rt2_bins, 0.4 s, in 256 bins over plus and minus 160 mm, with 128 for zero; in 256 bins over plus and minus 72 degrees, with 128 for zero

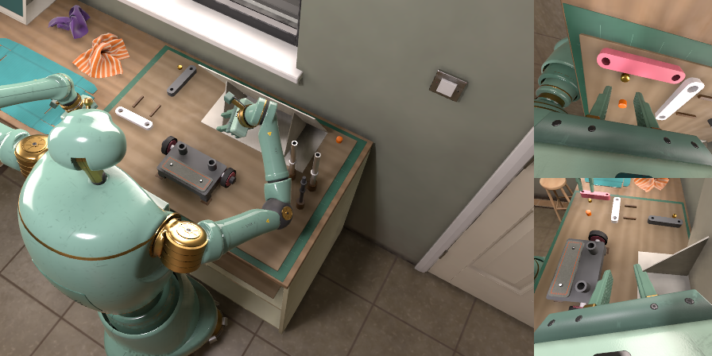R 529 -46 990, -4 72 -70, 95 25 21, 38. L 332 363 869, 0 -34 -94, 100 0 0, 40. Base. Camera -167 -631 2248, 41 25 -88, 52 -85 0

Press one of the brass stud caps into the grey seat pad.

0 128 128 128 128 128 128 167 129 127 103 128 128 128 163 128 128 128
